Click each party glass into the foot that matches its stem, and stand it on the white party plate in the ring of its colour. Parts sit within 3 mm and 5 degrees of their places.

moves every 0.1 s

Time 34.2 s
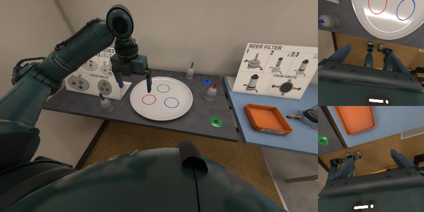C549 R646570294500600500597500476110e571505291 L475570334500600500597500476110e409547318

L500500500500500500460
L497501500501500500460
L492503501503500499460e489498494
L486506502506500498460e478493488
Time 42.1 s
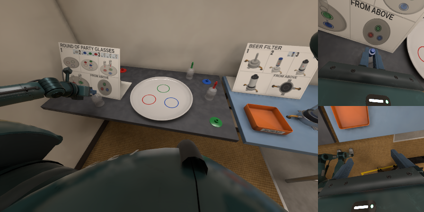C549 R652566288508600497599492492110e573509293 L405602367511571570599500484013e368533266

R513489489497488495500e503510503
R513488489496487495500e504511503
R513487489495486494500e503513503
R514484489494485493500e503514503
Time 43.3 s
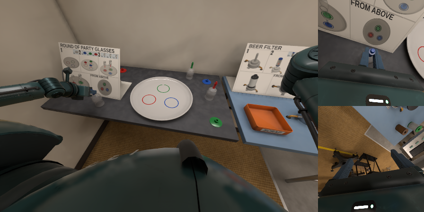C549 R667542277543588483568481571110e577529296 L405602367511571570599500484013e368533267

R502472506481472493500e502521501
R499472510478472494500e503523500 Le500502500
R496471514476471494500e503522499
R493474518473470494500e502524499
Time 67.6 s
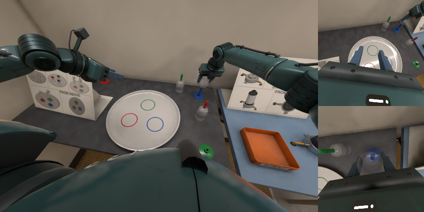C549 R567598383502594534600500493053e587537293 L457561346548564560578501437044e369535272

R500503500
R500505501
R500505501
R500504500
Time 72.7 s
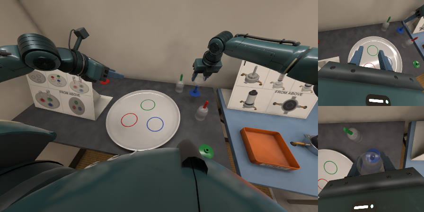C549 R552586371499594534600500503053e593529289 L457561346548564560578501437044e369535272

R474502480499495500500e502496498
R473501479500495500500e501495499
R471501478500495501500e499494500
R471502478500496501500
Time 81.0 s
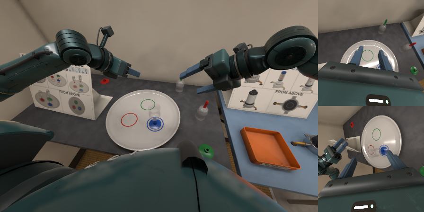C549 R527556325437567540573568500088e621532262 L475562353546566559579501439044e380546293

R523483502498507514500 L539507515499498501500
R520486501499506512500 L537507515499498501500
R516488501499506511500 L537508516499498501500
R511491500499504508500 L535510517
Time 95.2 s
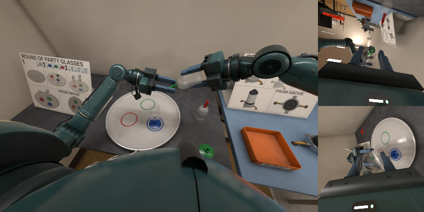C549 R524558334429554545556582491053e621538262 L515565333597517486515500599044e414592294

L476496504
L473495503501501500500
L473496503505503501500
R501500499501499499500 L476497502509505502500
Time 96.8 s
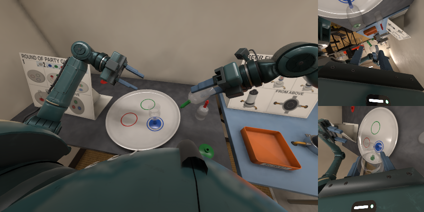C549 R531562319432568529574562527053e625537255 L481563335587542476545448573044e399580295

R508507485505489491500 L484500501514507503500
R509508486504488491500 L484499501514507503500
R508509486504488491500 L485499501515507503500
R508509487505488491500e502494496 L486500500515507503500
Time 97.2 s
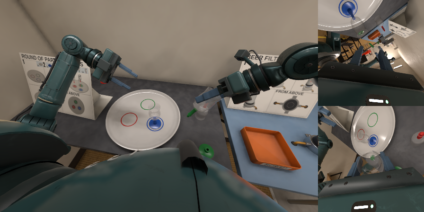C549 R535566312438576522575548546053e626537252 L474563335583551478554435553044e396577295

R508509487505488490500e503494496 L487500499514507504500
R509509487505488490500 L487500500514507504500
R509511486504489491500 L487499501515507503500
R509511487504489491500 L487499501515507503500
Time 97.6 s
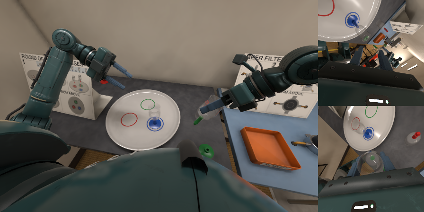C549 R539570306446582518571534561053e627536250 L468563336578560482562429532044e394575294

R508511487505488491500 L487500500514506503500
R509512487505488491500 L488500500514506503500
R509513487505488491500 L489500500515507503500e488489493
R509514488505488491500 L490500500515507503500e486486493
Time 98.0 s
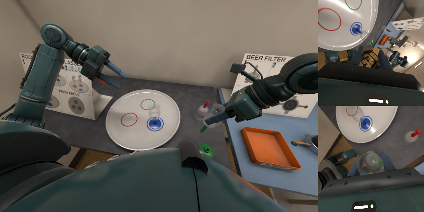C549 R542575301454588515563520575053e628536248 L463563336574566488567427510044e390572292

R508514488504488491500 L490499500514507503500
R508514488504489490500 L490500500514507503500
R508514489505489490500 L491500501514507503500
R508516489505489492500 L491500501514507503500
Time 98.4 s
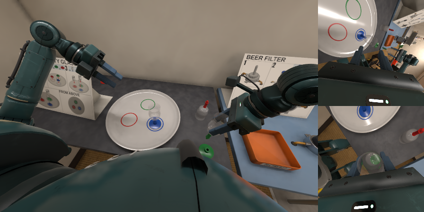C549 R546581296464592514551506586053e628537247 L459563336570571495570430488044e386570290

R507518489503491494500 L491500500515507504500
R507522490502494496500 L491500500515507504500
R506526492 L491500500514506503500
R504525494 L492500500514506503500
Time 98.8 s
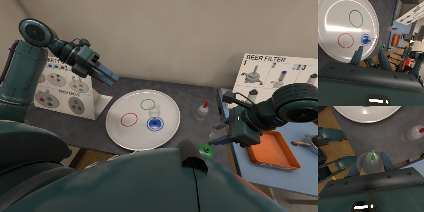C549 R549590292469594515543500590053e629540243 L455563336567574504571438467044e384569287

R503520495 L493500500515507503500
R502512497 L493499500515507503500
R501505499500500499500 L494499500514507503500
L494499500514507503500
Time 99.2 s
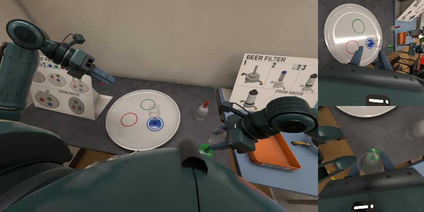C549 R550596291469594515543500590053e630542241 L452563336565575513569450447044e383570283

L495500500514507503500
R500500500 L495500500515507503500
L496499499515507503500
L496499500514506503500
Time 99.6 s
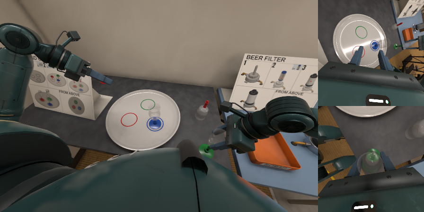C549 R550596291469594515543500590053e629542242 L450562336563574523564466431044e383573280

L497499500514506503500
L498499499515507503500
L498499499515507504500
L498499499513506503500
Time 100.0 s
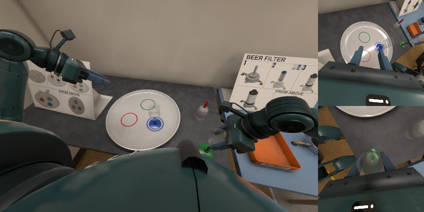C549 R550596291469594515543500590053e629542242 L449562336563571531559482421044e384577276

L499500500511505502500
L500500499509504502500
L500500500507503502500
L500499500504502501500
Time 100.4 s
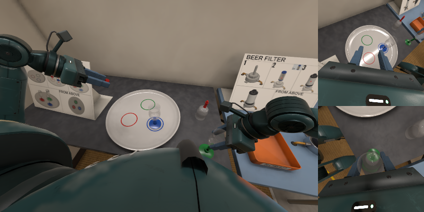C549 R550596291469594515543500590053e629542242 L448562336563568538553498415044e385581274

L500500500
hold
hold
R500501500
R500503500
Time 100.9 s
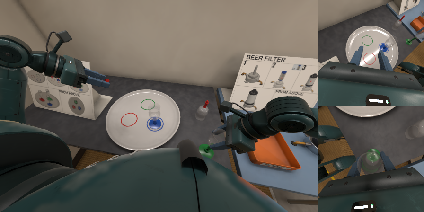C549 R550596291469594515543500590053e629542242 L448562336563567539553499415044e385581274

R500504499
R500504499
R500504499
R500504500
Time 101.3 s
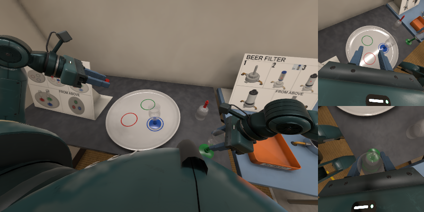C549 R550598290469594515543500590053e629543241 L448562336563567539553499415044e385581274

R501503500
R501502500
R501502500
R500502500
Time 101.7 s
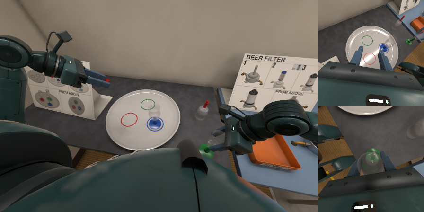C549 R550599290469594515543500590053e629543241 L448562336563567539553499415044e385581274

R500503500
hold
R500502500
R500502501
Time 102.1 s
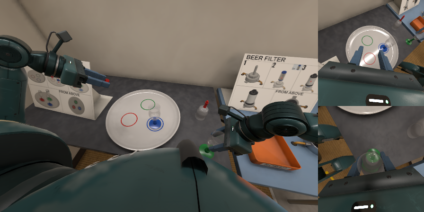C549 R550600290469594515543500590053e629544241 L448562336563567539553499415044e385581274

hold
R500501500
R500502500
R500502500
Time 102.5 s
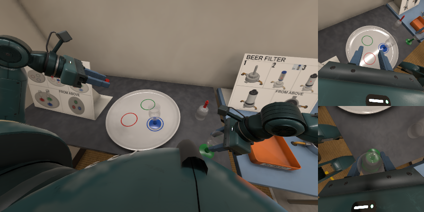C549 R550601291469594515543500590053e629544241 L448562336563567539553499415044e385581274

R500502500
hold
R500502500
hold
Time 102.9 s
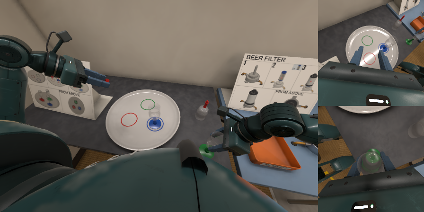C549 R550601291469594515543500590053e629544241 L448562336563567539553499415044e385581274

R500502499
R500502500
R499503500
hold
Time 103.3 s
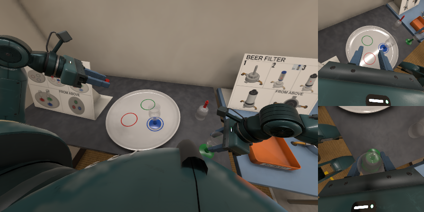C549 R550602291469594515543500590053e629545241 L448562336563567539553499415044e385581274

R499504500
R499505500
R499506500
hold
R500500500
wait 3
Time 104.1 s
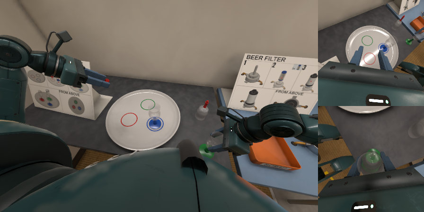C549 R550602291469594515543500590053e629545241 L448562336563567539553499415044e385581274

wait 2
R500499500
R500497500
R500493501
R500491501
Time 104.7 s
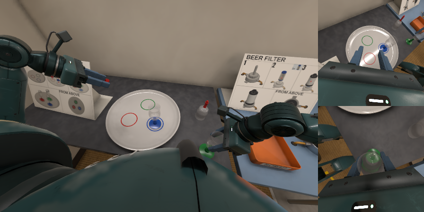C549 R550600291469594515543500590053e629544241 L448562336563567539553499415044e385581274

R499490500
R499490500
R500492500
R500497500
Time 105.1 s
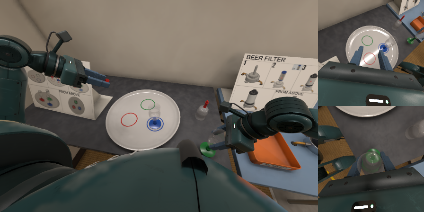C549 R549596291469594515543500590053e629543242 L448562336563567539553499415044e385581274

hold
hold
hold
R498495502500501500500
R496490505
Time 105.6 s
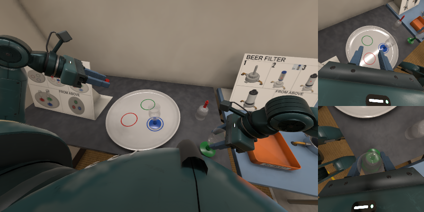C549 R549595291469594515544500590053e629543242 L448562336563567539553499415044e385581274

R494484510500501500500
R492480514500502500500
R488478518500503500500
R486478522500503500500
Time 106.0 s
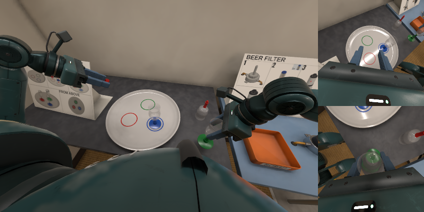C549 R546588296470594516546500589053e627540250 L448562336563567539553499415044e385581274

R485484525500503500500
R485490527500503500500
R485495531500503501500
R486496535501503501500e484496526
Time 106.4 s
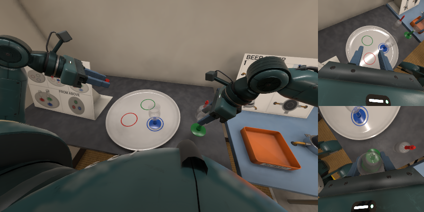C549 R539583310470594516550501586053e621539262 L448562336563567539553499415044e385581274

R486497537501504500500
R485496538501504500500
R485496538500504500500
R485497538500503500500
